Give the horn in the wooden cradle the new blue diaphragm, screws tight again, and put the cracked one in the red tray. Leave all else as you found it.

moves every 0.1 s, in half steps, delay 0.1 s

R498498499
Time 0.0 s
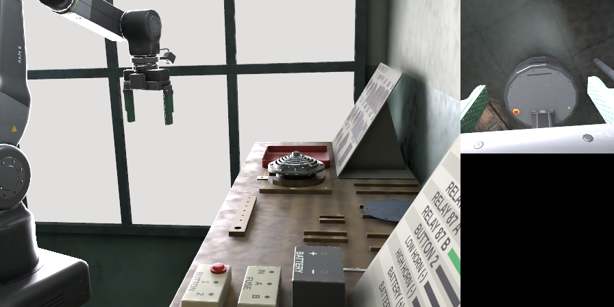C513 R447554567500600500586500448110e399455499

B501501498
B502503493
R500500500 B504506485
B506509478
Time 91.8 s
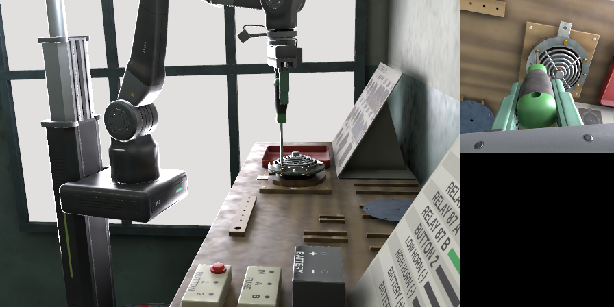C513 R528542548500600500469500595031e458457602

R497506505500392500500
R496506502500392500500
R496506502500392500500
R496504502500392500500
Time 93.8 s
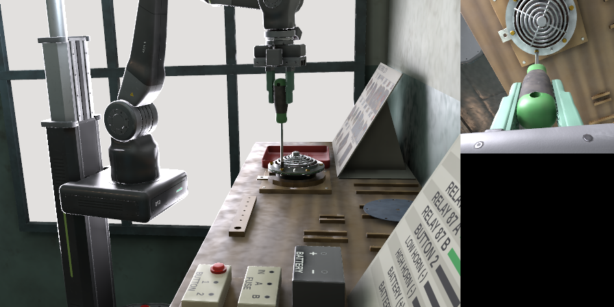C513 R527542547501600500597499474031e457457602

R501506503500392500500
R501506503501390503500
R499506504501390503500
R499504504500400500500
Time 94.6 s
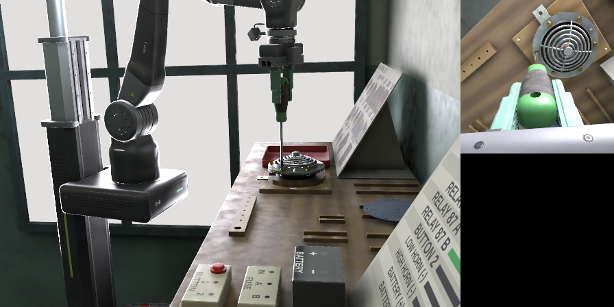C513 R528541548500600500577500564031e457457602

R496494499500604500500
R497496501500606500500
R496498502499606502500
R494498501499608502500
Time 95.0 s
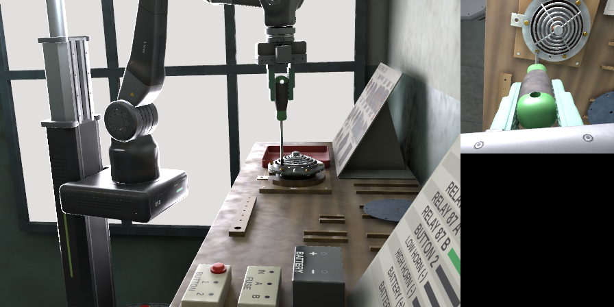C513 R527541547500600500599500489031e457457602

R496498502500608500500
R496498502500608500500
R495498504500608500500
R495498504500606500500
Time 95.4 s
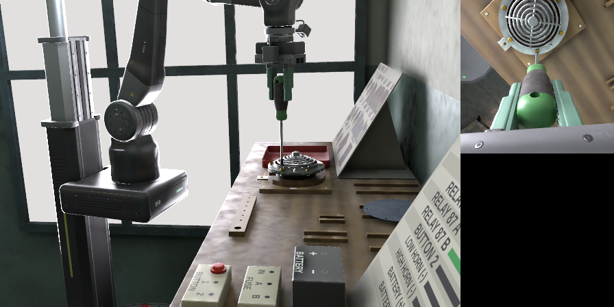C513 R527541548500600500558500419031e457457603

R498498503500606500500
R498498503500608500500
R499498504500608500500
R498498506500608500500
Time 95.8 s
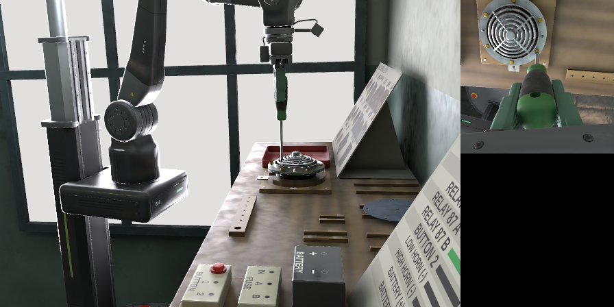C513 R527540548500600500480500402031e456457603

R499500504500608500500
R499500502500608500500
R499498502500608500500
R501498503500606500500
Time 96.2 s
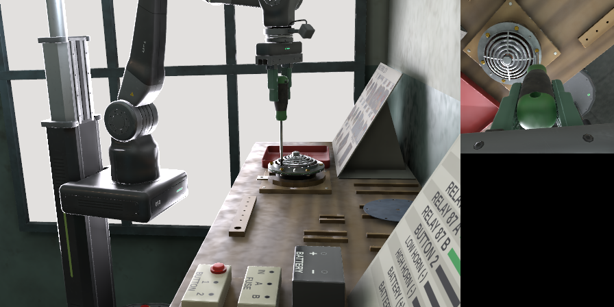C513 R527541548500600500414500449031e457457603

R501498503500606500500
R501500503500608500500
R502498501498608499500
R502498501498608499500
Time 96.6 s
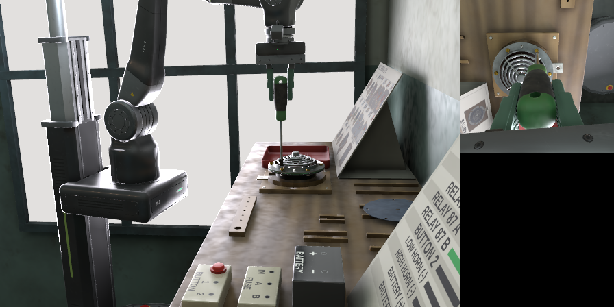C513 R528541549500600500404500528031e457457603

R500498500500608500500
R499498497500608500500
R501498498500608500500
R500498500500606500500
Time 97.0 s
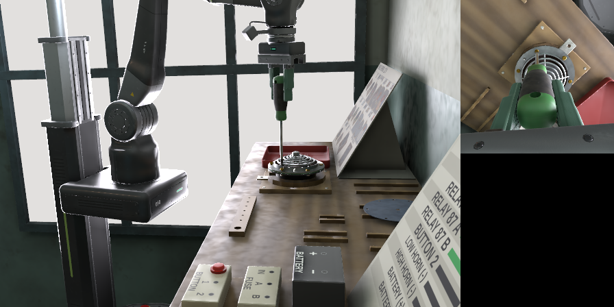C513 R528541548500600500456499590031e457457603

R498500499500606500500
R498500499498600499500
R500506500498562499500
R499512502500514500500
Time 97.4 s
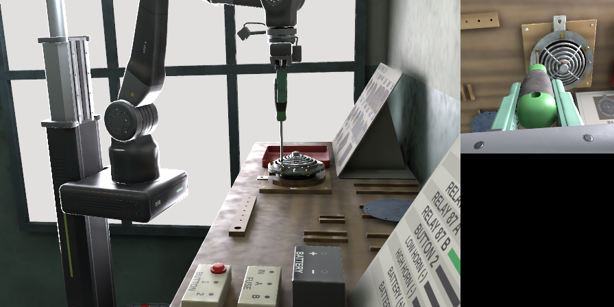C513 R528541548500600500522500598031e458457603

R498510503500458500500
R496506502500414500500
R496506502500394500500
R496506502500390500500
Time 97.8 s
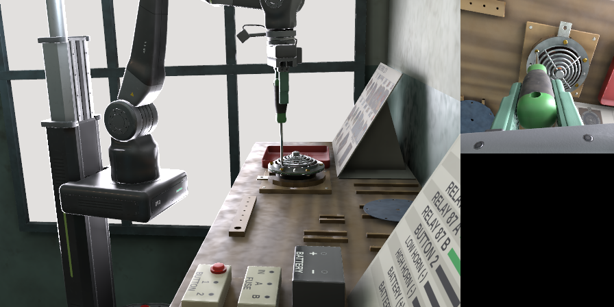C513 R528542548500600500470500595031e458457602

R498506503499390502500
R498506503499390502500
R496506502500390500500
R494506501500398500500
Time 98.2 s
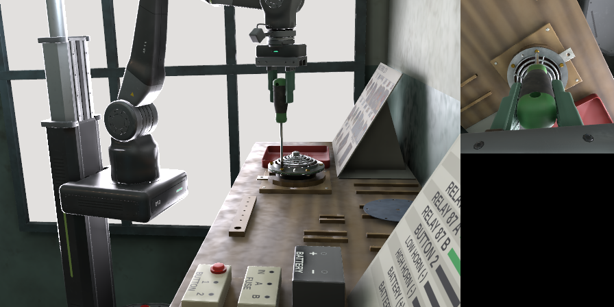C513 R528542548500600500409500542031e457457603

R497506501500436500500
hold
hold
hold
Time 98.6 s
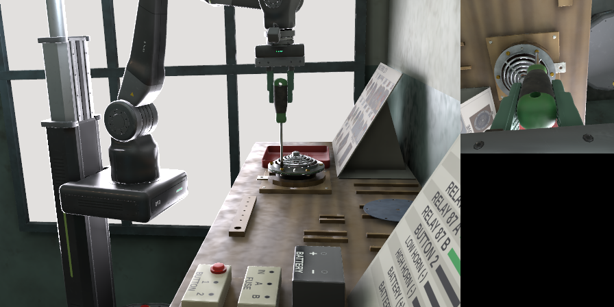C513 R528542548500600500401500516031e457457603

R497506501500452500500
R497506501500406500500
R496506499500392500500
R496504499500392500500
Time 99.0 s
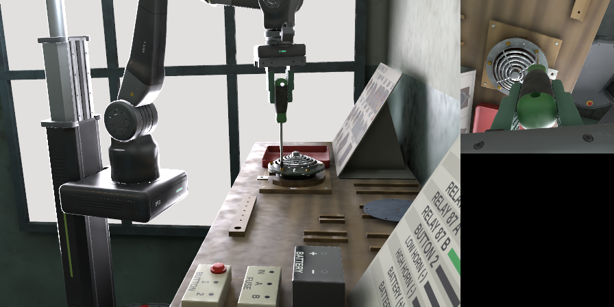C513 R527542548500600500408500461031e457457603

R497504501500390500500
R497504501500390500500
R498504499500390500500
R498506499500390500500
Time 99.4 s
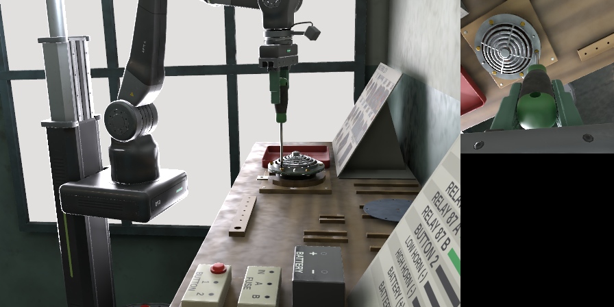C513 R527542548500600500466500406031e457457603

R500506500500390500500
R500506500500390500500
R500506500500390500500
R501506498500392500500
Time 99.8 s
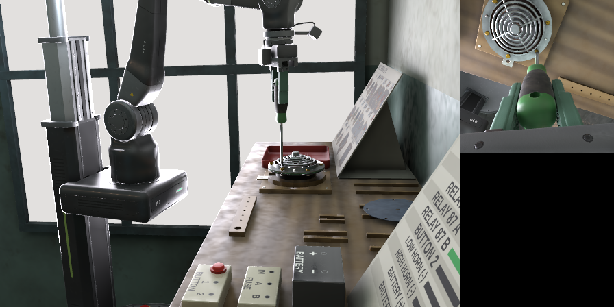C513 R527542548500600499546499411031e457457603

R501506498502392501500
R502506501502390501500
R501506503500390500500
R501506503500390500500
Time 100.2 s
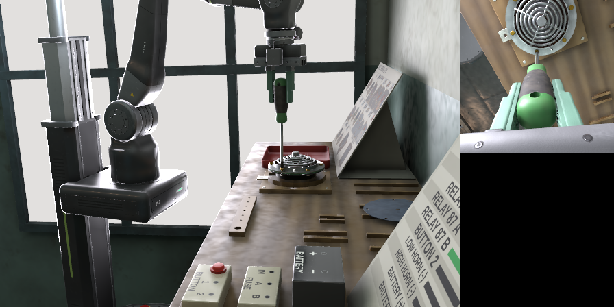C513 R527542547500600500597500474031e457457602

R501506503500390500500
R501506503500390500500
R501506503500390500500
R501506503502398501500
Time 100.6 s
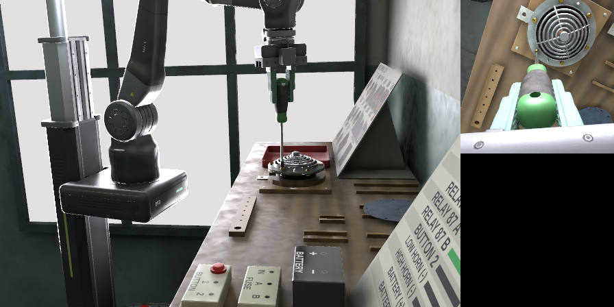C513 R528542547501600500584499554031e458457602

R499506502502436501500
R499506502500476500500
hold
hold
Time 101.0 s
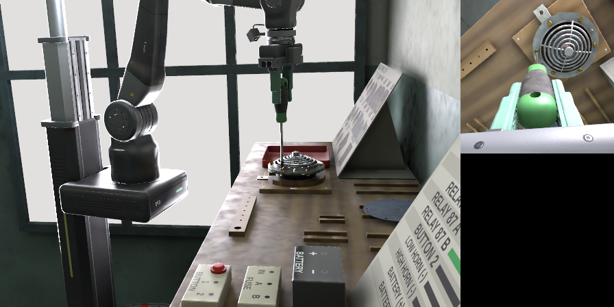C513 R528542547500600500566499575031e458458602

R499498502
R499490502500506500500
R496484502500542500500
R496484502500582500500
R496488502500598500500
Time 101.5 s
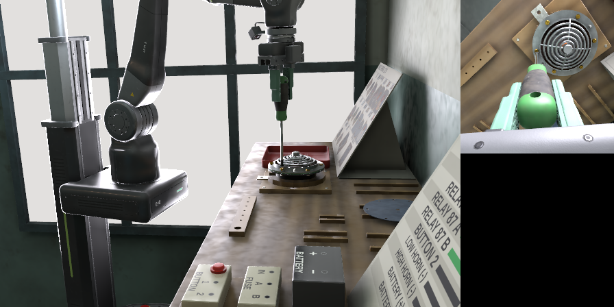C513 R528540548500600500581499558031e457457603

R495490504500600500500
R497490505500600500500
R499492504500594500500
R499494504500558500500
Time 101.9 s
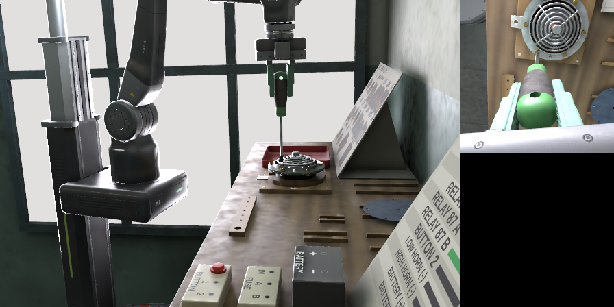C513 R527538548501600500599499485031e456457603

hold
R499498502500502500500
hold
R497500501
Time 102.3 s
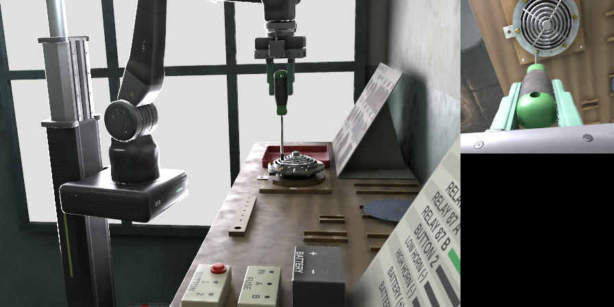C513 R528538548500600500595500469031e456457603

R495510497
R496520495
R498520496
R497516501500494500500
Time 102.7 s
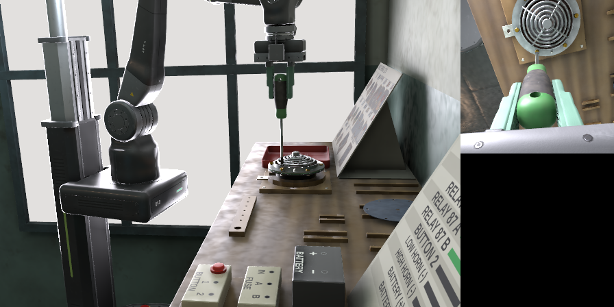C513 R527541548500600500595500469031e457457602

R499510502500460500500
R499506502500424500500
R501506503499408502500
R501506503499404502500
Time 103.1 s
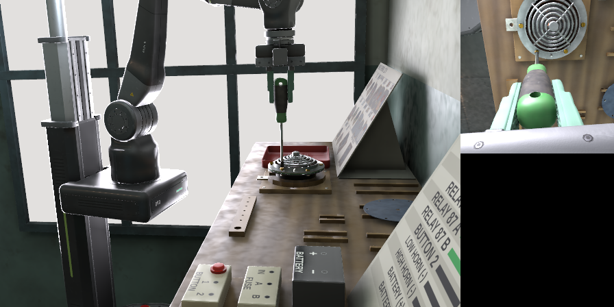C513 R527542547501600500600499507031e457457602

R502506501500404500500
R500504500502410501500
R499496502500444500500
R499486502500488500500
